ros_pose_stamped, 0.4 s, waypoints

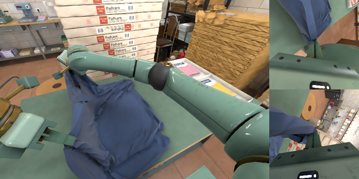R 722 53 1084, 80 33 -50, 23 60 77, 3. L 324 64 1091, -4 -47 -88, -66 -65 37, 3. Base. Head -25 42. Camera 148 -35 1365, 67 -31 -67, -42 -91 0
right_pose: {position: {x: 0.7217, y: 0.0533, z: 1.0837}, orientation: {x: 0.297, y: 0.813, z: 0.336, w: 0.371}}
right_gripper: {position: 0.0034}
left_pose: {position: {x: 0.3243, y: 0.0639, z: 1.0907}, orientation: {x: 0.906, y: -0.349, z: 0.068, w: 0.231}}
left_gripper: {position: 0.0032}
base: {forward: 0.0000, left: 0.0000, turn_left: 0.000}
head: {pan: -0.435, tilt: 0.732}

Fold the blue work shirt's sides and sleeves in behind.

right_pose: {position: {x: 0.7216, y: 0.0479, z: 1.0842}, orientation: {x: 0.297, y: 0.812, z: 0.336, w: 0.373}}
right_gripper: {position: 0.0019}
left_pose: {position: {x: 0.3240, y: 0.0578, z: 1.0907}, orientation: {x: 0.905, y: -0.349, z: 0.067, w: 0.232}}
left_gripper: {position: 0.0014}
base: {forward: 0.0000, left: 0.0045, turn_left: 0.000}
